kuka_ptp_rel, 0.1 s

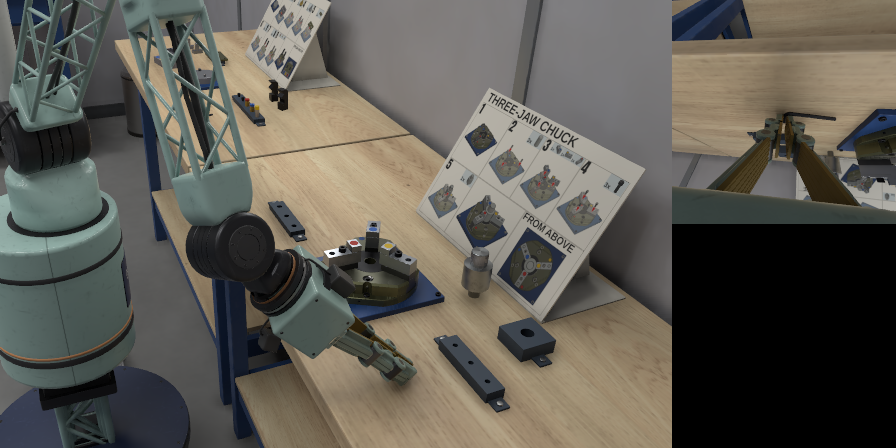R joints 73 38 117 89 39 -144, 461 -679 28, 70 -11 -71, 15 99 0, 5. Torso joints 28. Base. Camera 53 -1352 717, 35 79 -50, 92 -39 3

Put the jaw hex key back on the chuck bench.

GRIP(21.4)
